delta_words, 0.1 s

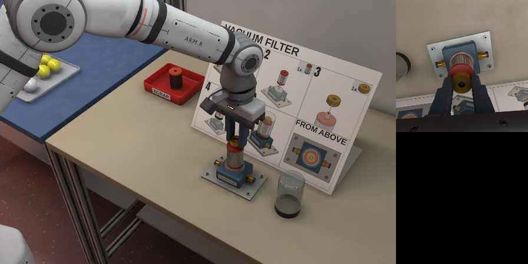R 67 669 717, 0 100 0, -74 0 67, 24. Base. Camera 799, -2 67 74, 100 3 0

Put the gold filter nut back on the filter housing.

R right 1 down 2 near 2 cw 32 close 24 B500500500
